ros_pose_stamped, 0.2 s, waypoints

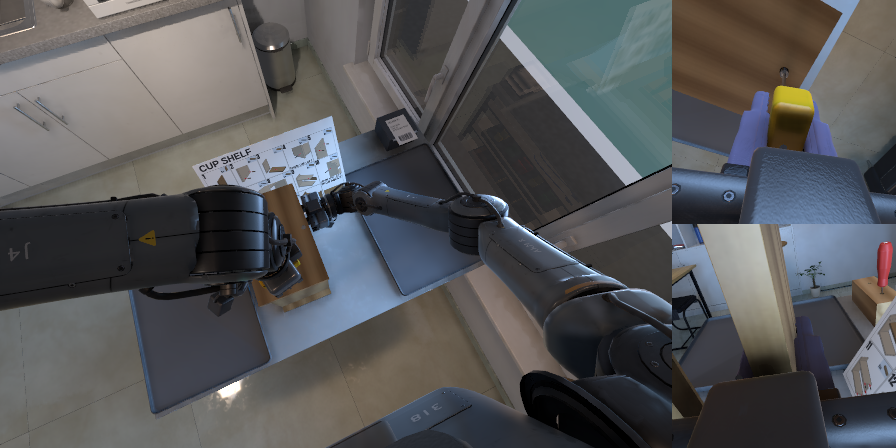R 506 11 220, 3 100 1, 100 -3 0, 20. L 331 33 424, -1 0 -100, -97 -23 1, 26. Base. Camera 209 -21 964, 30 -13 -94, -40 -92 0
right_pose: {position: {x: 0.5061, y: 0.0106, z: 0.2198}, orientation: {x: -0.506, y: -0.489, z: -0.511, w: 0.494}}
right_gripper: {position: 0.0202}
left_pose: {position: {x: 0.3309, y: 0.0330, z: 0.4244}, orientation: {x: 0.783, y: -0.622, z: -0.003, w: 0.005}}
left_gripper: {position: 0.0255}
base: {forward: 0.0000, left: 0.0000, turn_left: 0.000}

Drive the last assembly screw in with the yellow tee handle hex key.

right_pose: {position: {x: 0.5056, y: 0.0110, z: 0.2201}, orientation: {x: -0.506, y: -0.491, z: -0.508, w: 0.495}}
right_gripper: {position: 0.0001}
left_pose: {position: {x: 0.3298, y: 0.0334, z: 0.4184}, orientation: {x: 0.666, y: -0.746, z: 0.000, w: -0.001}}
left_gripper: {position: 0.0000}
